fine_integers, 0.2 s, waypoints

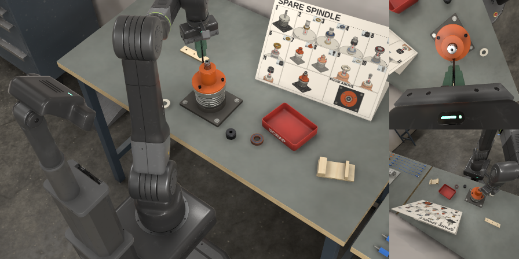R 489 172 197, 0 -1 -100, -87 49 0, 4. Base. Camera -405 -671 1349, 43 45 -78, 64 -77 -9
48926,17191,19734,15757,-27098,71,437,0,0,0

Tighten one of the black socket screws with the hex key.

49153,16931,19104,8082,-30317,-71,29,-1,2,2
